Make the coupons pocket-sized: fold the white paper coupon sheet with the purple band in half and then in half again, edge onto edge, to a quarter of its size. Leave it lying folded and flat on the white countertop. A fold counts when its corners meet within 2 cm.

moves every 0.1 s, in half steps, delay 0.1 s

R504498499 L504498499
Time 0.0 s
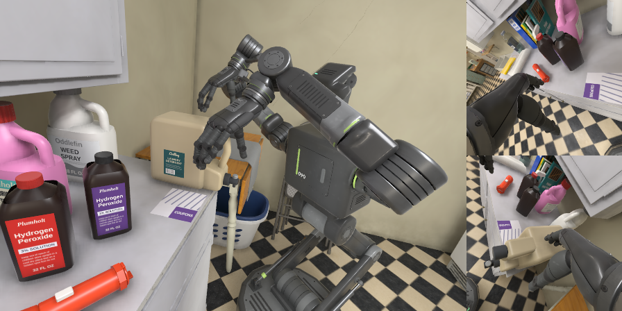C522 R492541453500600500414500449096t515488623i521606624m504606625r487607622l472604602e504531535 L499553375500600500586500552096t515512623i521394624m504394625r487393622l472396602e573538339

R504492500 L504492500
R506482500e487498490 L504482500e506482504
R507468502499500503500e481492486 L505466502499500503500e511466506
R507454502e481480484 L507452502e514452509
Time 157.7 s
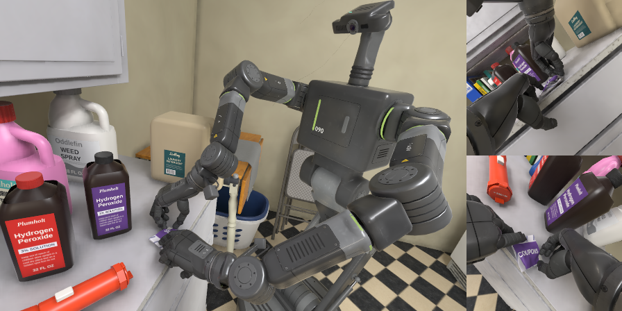C522 R469606378494600504401494488013t515533623i521559624m504564624r488559622l472561609e509517446 L477612357448579532567562458051t515498625i515408625m506456574r490460566l479461560e580547338

R494510507500496506500t501504499i500498499m500499500l501499500e490516508
Ri500498500
hold
hold
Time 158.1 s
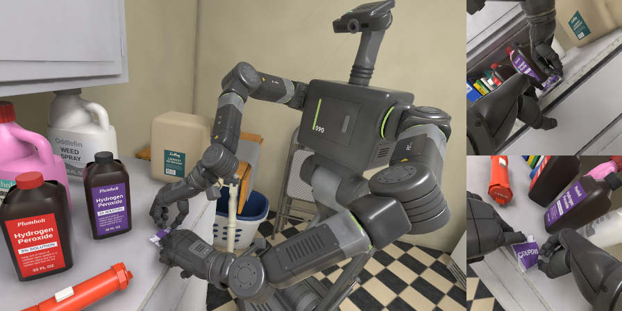C522 R469606378491600503401492487010t515535622i521558625m504563624r488558622l473560609e508518447 L477612357448579532567562458051t515498625i515408625m506456574r490460566l479461560e579547339

Rt500503500r500499500l500499500
Rm500499500
hold
Ri500498500
Rt500503500r500499500
Ri500498499m500499500l500499500
Ri500498499r500499500
Rt501503499m500499500r500499500l500499500
Li501501500
Rl500499500
Rm500499500
R498508505500500496500t500502500
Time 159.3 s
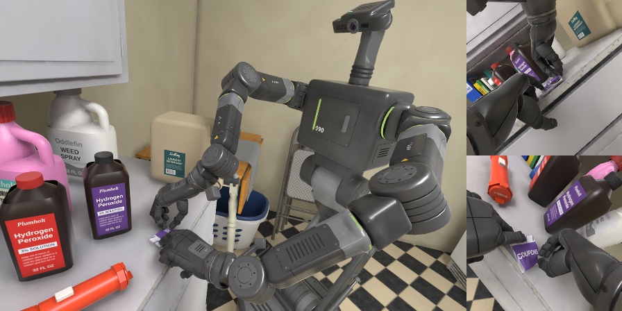C522 R469606378491600503401491487005t515538622i521557624m504560624r488556622l473558609e508518447 L477612357448579532567562458050t515498625i516408625m506456574r490460566l479461560e580547339

R495508504501500491500
R495508504501500491500e490520506
Ri500498500
Rr500499500 Li499500500
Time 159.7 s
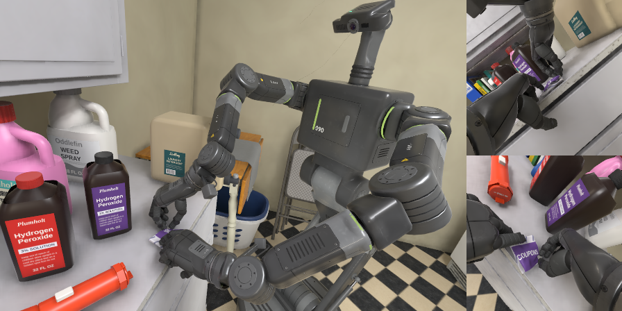C522 R468606378496600503401496486005t515538622i521556624m505560624r488556622l473557609e506520449 L477612357448579532567562458050t515498625i516409625m506456574r490460566l479461560e580546339

R498510507502500499500
R500510506t501503500l500499500
hold
Rm500499500
Rr500499500e507500491
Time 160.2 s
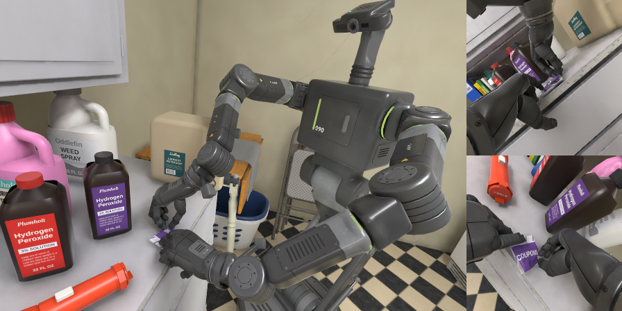C522 R468606378496600504401497486004t515538623i521556624m505560624r488555622l473557609e506520449 L477612357448579532567562458051t515498625i515408625m506456574r490460566l479461560e580546339

Rt500501500l500499500e515490483
Rt500499500m500500501e523482476
Ri500500501e523484476
Rt500498501
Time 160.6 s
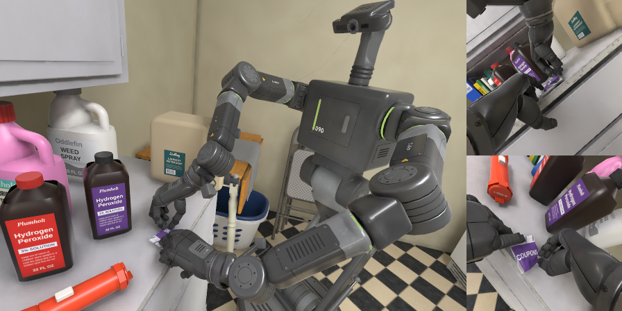C522 R468606378496600504401497486004t515538623i521555624m505559625r488554622l473556609e509516445 L477612357448579532567562458051t515498625i515408625m506456574r490460566l479461560e580546339

Rt500498501i500501500
Ri500502500r500499500
Rl500499500 Li501500500
hold
Rt500497501
Ri500501501 L501486502
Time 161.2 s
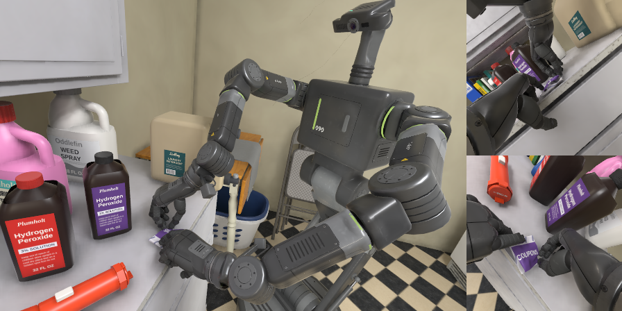C522 R468606378496600504401497486004t515538623i521556624m505559625r488553622l472555609e510515445 L477612357448579532567562458051t515498625i515408625m506456574r490460566l479461560e579546339

L504466500
L527458504
L565468513
L585492525
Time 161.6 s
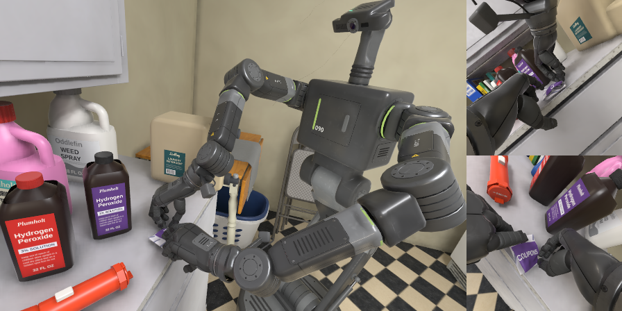C522 R468606378496600504401497486004t515537623i521555625m505559625r488553622l472555609e510515445 L482606357448579532567561458051t515498625i516408625m506456574r490460566l479461560e586541333

L575512533
L546524534
L517528526
L500520517
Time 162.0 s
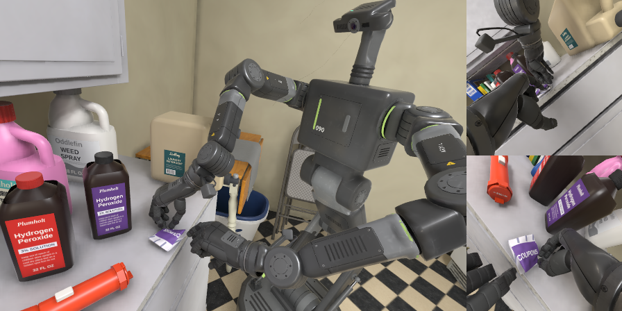C522 R468606378496600504401496486004t515538623i521555625m505559625r488553622l472555609e510515445 L493610363447579532567562458051t515498625i516408625m506456574r490460566l479461560e596543329

hold
L499502503
hold
hold
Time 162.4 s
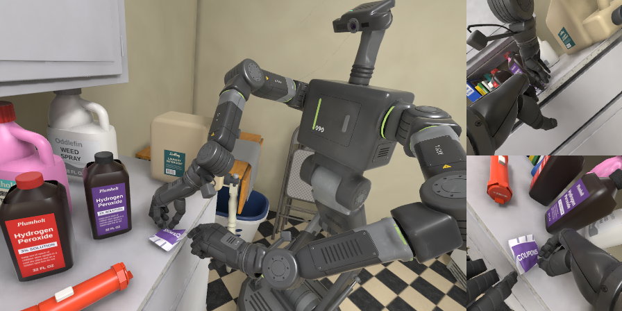C522 R468606378496600504401496486004t515538623i521555625m505559625r488553622l472555609e510515445 L493611363448579532567562458051t515498625i516408625m506456574r490460566l479461560e595544329

L495502504
L490504506
R499508503507500491500 L488504509
R496508501514500481500e490542502 L488498509
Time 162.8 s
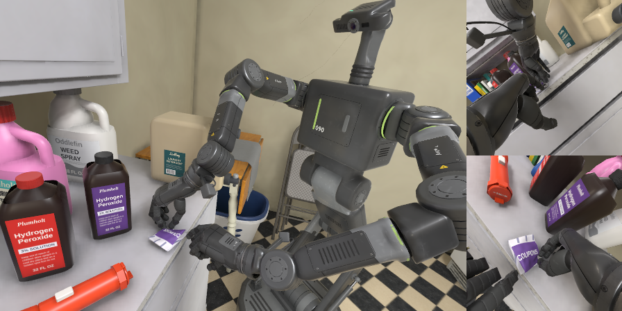C522 R468606378497600505401498486005t515537623i521554625m505559625r488553622l472555609e510516445 L491612364448579532567561458051t515498625i516408625m506456574r490460566l479461560e593545330

R496506501516500476500e486558503 L488496509
R499506503516500476500 L488492509
R500508504510498483500
hold
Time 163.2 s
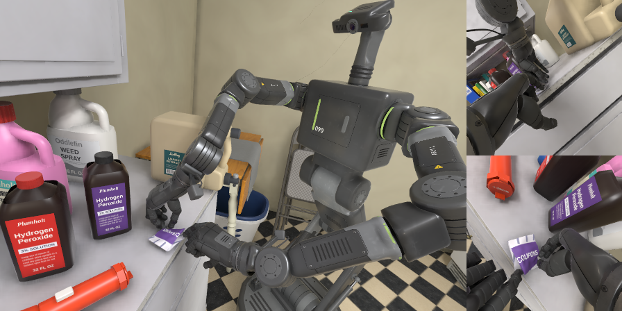C522 R467606378511598514402513487006t515535624i521553624m505559625r488553622l472555609e508524445 L489612365448579532567561458051t515498625i516408625m506456574r490460566l479461560e592545331

L501498502
R507508506502500499500
hold
hold
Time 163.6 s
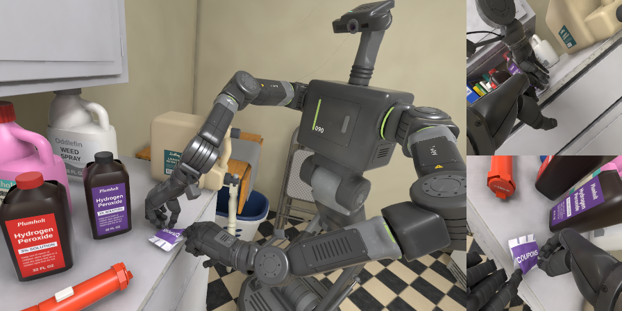C522 R467606378511598515402513487006t515535624i521554624m505559625r488553622l472555609e508524445 L489611365448579532567562458051t515498625i516408625m506456574r490460566l479461560e592545331

Rt500498501i500505501m499501500r500506500l500507500 L510496498
Ri500507501 L519494495
Ri500508501r500506500 L522496491
Ri500509502l500503500
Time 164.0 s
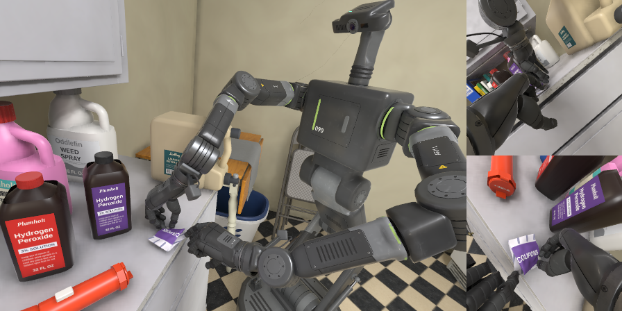C522 R467606378511598515402513486009t515533625i521555623m504560625r488559622l472561609e508524445 L492611364448579532567561458051t515498625i516408625m506456574r490460566l479461560e595545329

R502506506i500509502
hold
R499498503500500500500i501510503
hold
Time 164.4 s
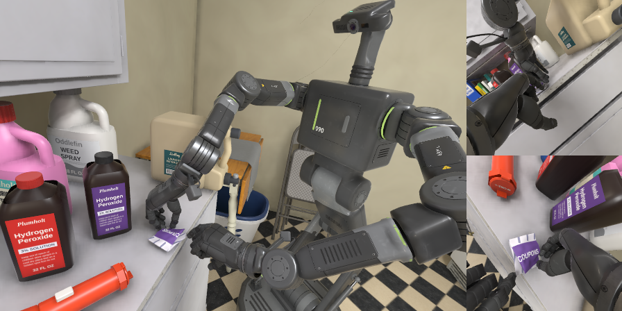C522 R467606378512598515402514486010t515533625i521557623m504560625r488560622l472563609e508524445 L492611364448579532567561458051t515498625i516408625m506456574r490460566l479461560e595545329

Ri501511504
hold
R501502504
hold
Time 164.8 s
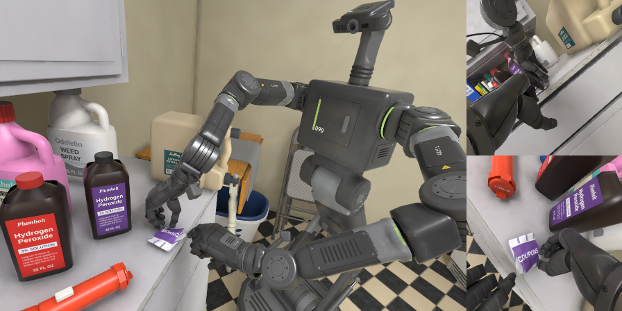C522 R467605378511598515402513486012t515533625i521560625m504560625r488560622l472563609e508524445 L492611364448579532567562458051t515498625i516408625m506456574r490460566l479461560e595545329

L504506499
L507516497
L507518497500502500500
hold
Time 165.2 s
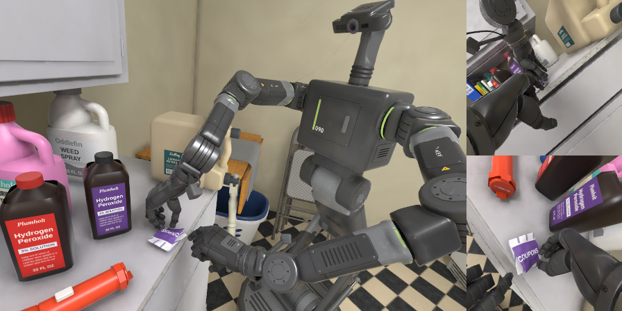C522 R467605378511598515402513486012t515533625i521560625m504560625r488560622l472563609e508524445 L493614363448579533567561458051t515498625i516408625m506456574r490460566l479461560e595546329

hold
hold
L491498506
L484498508
L483494511
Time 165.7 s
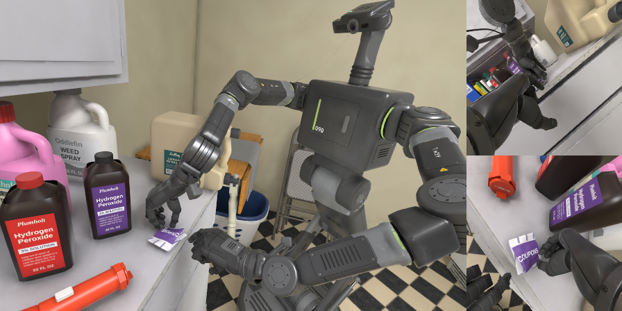C522 R467605378511598515402513486012t515533625i521560625m504560625r488560622l472563609e508524445 L492614363448579533566562458051t515498625i516408625m506456574r490460566l479461560e593546330

Ri500507502 L487492510
L490488508
L490490508
Ri500508502 L488490509
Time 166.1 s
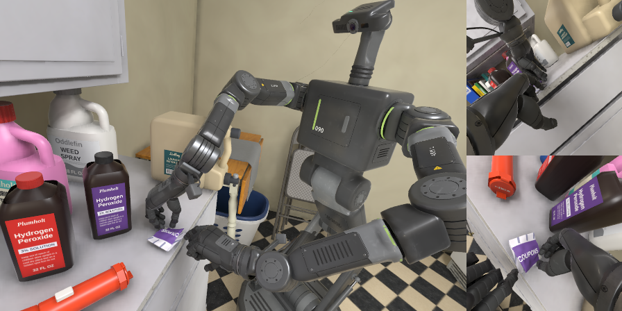C522 R467605378511598515402513486012t515533625i521560626m504560625r488560622l472563609e508524445 L490613364448579533567562458051t515498625i516408625m506456574r490460566l479461560e592546331

L487492510
Li499500500
hold
hold
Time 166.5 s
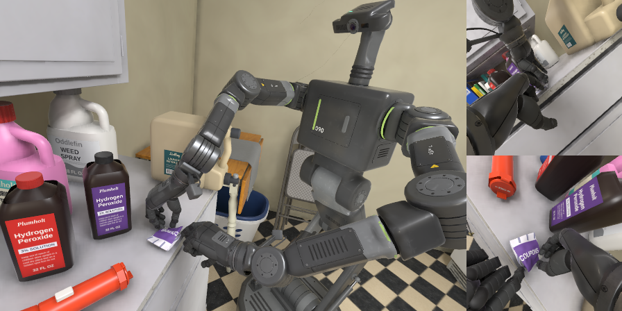C522 R467605378511598515402513486012t515533625i521560626m504560625r488560622l472563609e508524445 L488612366448579533567562458050t515498625i515409625m506456574r490460566l479461560e590546331

L495498504
Ri501508501 L490498508
Li500499500
L499498503
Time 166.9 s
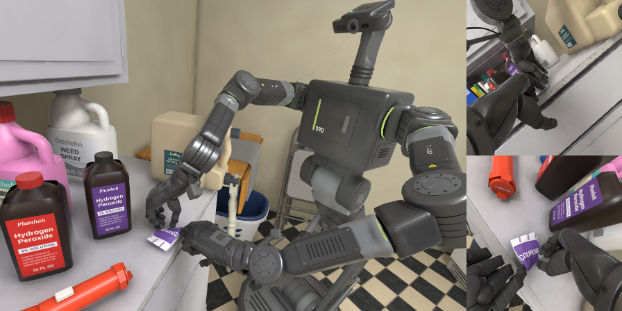C522 R467605378511598515402513486012t515533625i521560625m504560625r488560622l472563609e508524445 L487612366448579533566562458050t515498625i515408625m506456574r490460566l479461560e589546332

Ri501507502 L513500495
L527500487
L538492476
L541482469
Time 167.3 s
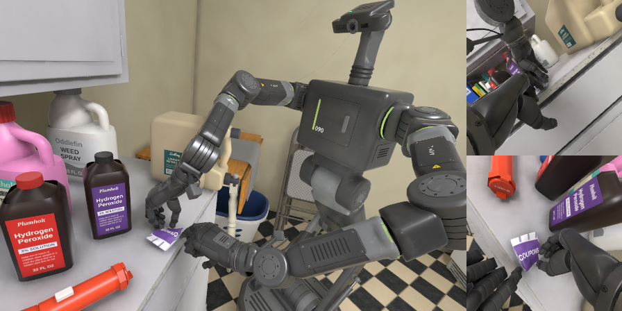C522 R467605378511598515402513486012t515533625i521560625m504560625r488560622l472563609e508524445 L491612364448579533567562458051t515498625i515408625m506456574r490460566l479461560e593545330

L527482476
Ri500506502 L513492490
hold
hold
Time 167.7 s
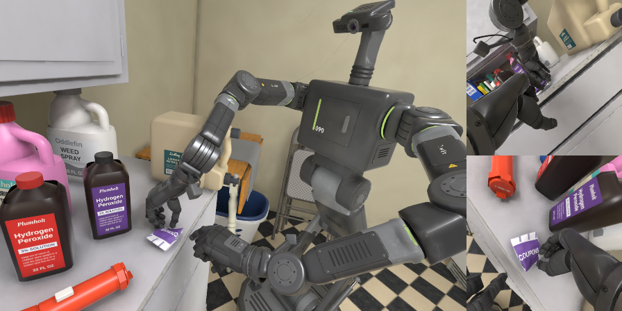C522 R467605378511598515402513486012t515533625i521560626m504560625r488560622l472563609e508524445 L494610360448579533566562458051t515498625i515408625m506456574r490460566l479461560e597543328

hold
R499488503
R496470501t500498499i500509501m500502500r500502500l500502500e494500507 L501496502500498500500
R491446506t500495499i500510500m500505500r500506500l500505500e486490519 L504488505501492502500
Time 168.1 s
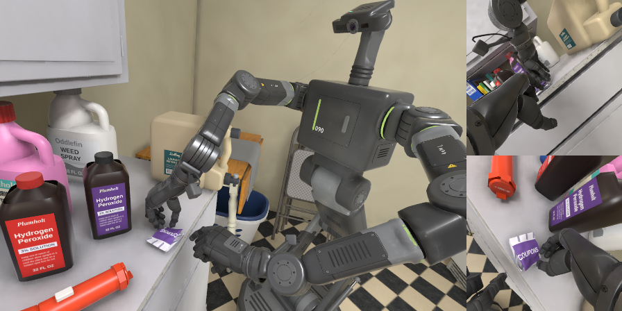C522 R467603377511598515402514486015t515533625i521566627m504560625r488561622l472563609e508524446 L494610360448579533567562458051t515498625i515408625m506456574r490460566l479461560e597543328

R492430512t500498500i500498499m500502500r500502500l500502500e481488527 L507480508502484506500
R498416516t500494500i500500499m500506500r500506500l500505500e478478532 L511476511503480507500
R507414517t500490500i500504499m500510500r500510500l500510500e483468528 L509472512504478509500
R507440512t500490500i500508499m500510500r500510500l500510500e492476518 L508474514504478509500
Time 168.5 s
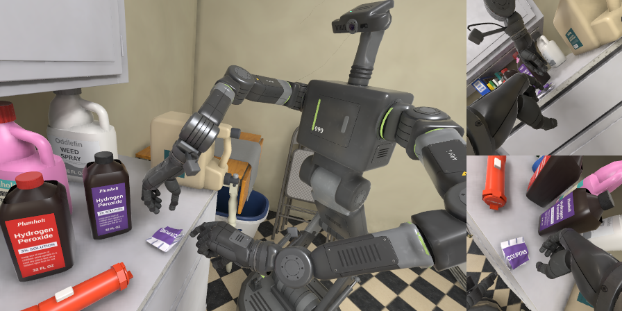C522 R466589380511598515402513486027t515526624i521569626m504568625r488568622l472570610e504519452 L495606361441576528569565468051t515498625i515408625m506456574r490460566l479461560e606548326

L503470518504478509500
R501498504i500502500 L504474516503478507500
L503478507502486506500
L504488500
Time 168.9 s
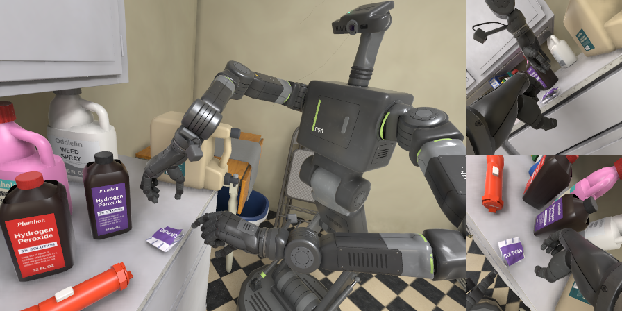C522 R466585380512598515402514486039t515520624i521574625m503574625r488574622l472576609e503517453 L496601363435573521569569478051t515498625i515408625m506456574r490460566l479461560e616562328

hold
hold
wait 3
L500498506
hold
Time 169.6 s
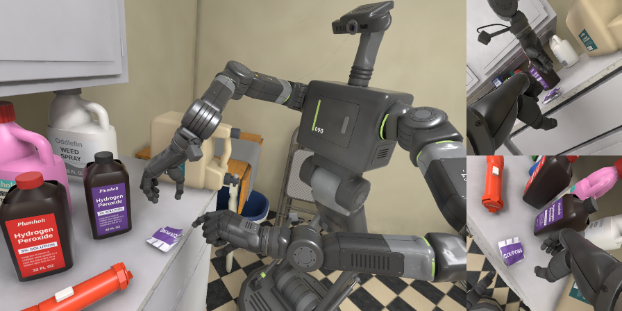C522 R466585380512598515402514486040t515520624i521574625m503574625r488574622l472576609e503517453 L496601363434572521569569479051t515498625i515408625m506456574r490460566l479461560e616563328

hold
hold
L493512498497506493500
L488528492494512485500
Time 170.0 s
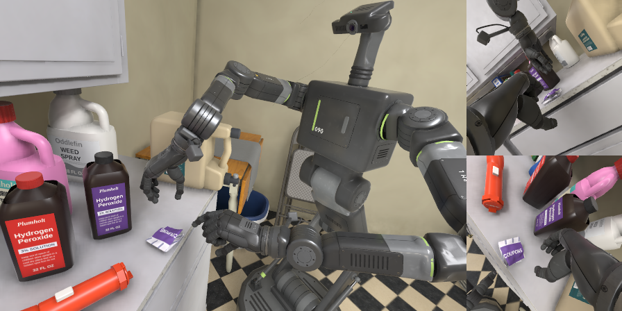C522 R467585380512598515402514486040t515520624i521574625m503574625r488574622l472576609e503517453 L496602363435573522570568477051t515498625i515408625m506456574r490460566l479461560e615561328

L483538485493516483500
L479546489495510487500e440462506
L473544498
L473530508499500498500
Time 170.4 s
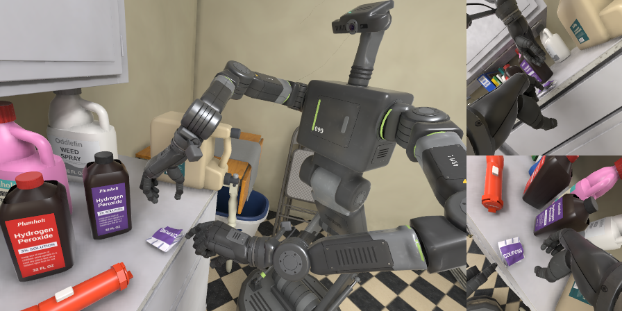C522 R466585380512598515402514486040t515520624i521574625m503574625r488574622l472576609e503517453 L491611361443579523573561470051t515498625i515408625m506456574r490460566l479461560e603552328

L474510510
L474500515
L475498512
L475498512
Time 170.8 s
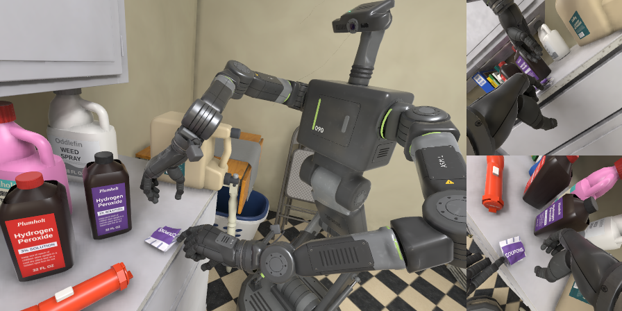C522 R467585380512598515402514486040t515520624i521574625m503574625r488574622l472576609e503517453 L486612363443579523573562470051t515498625i515408625m506456574r490460566l479461560e598553330

L482496509
L501494504
L525486497501498502500
L546464497503492507500
